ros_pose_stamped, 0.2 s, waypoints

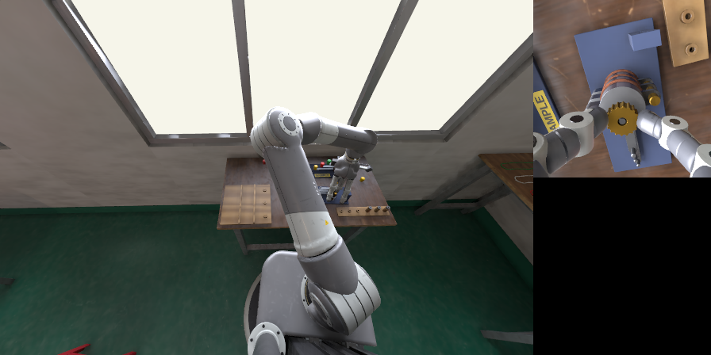R 542 -132 873, 0 0 -100, -98 19 0, 25, tips 0 -25 175, 30 95 176, 0 23 177, -30 102 174. Base. Camera 13 164 1596, 59 6 -81, 10 -100 0
pose: {position: {x: 0.5423, y: -0.1318, z: 0.8734}, orientation: {x: 0.636, y: -0.772, z: -0.001, w: 0.001}}
gripper: {position: 0.0252}
thumb: {thumb_x: 0.0000, thumb_y: -0.0251, thumb_z: 0.1752}
index: {index_x: 0.0303, index_y: 0.0952, index_z: 0.1758}
middle: {middle_x: 0.0000, middle_y: 0.0234, middle_z: 0.1773}
ring: {ring_x: -0.0303, ring_y: 0.1019, ring_z: 0.1740}
base: {forward: 0.0000, left: 0.0000, turn_left: 0.000}

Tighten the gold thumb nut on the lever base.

pose: {position: {x: 0.5424, y: -0.1317, z: 0.8733}, orientation: {x: 0.633, y: -0.774, z: -0.001, w: 0.001}}
gripper: {position: 0.0104}
thumb: {thumb_x: 0.0000, thumb_y: -0.0068, thumb_z: 0.1684}
index: {index_x: 0.0303, index_y: 0.0949, index_z: 0.1759}
middle: {middle_x: 0.0000, middle_y: -0.0035, middle_z: 0.1670}
ring: {ring_x: -0.0303, ring_y: 0.1078, ring_z: 0.1695}
base: {forward: 0.0002, left: 0.0000, turn_left: 0.000}
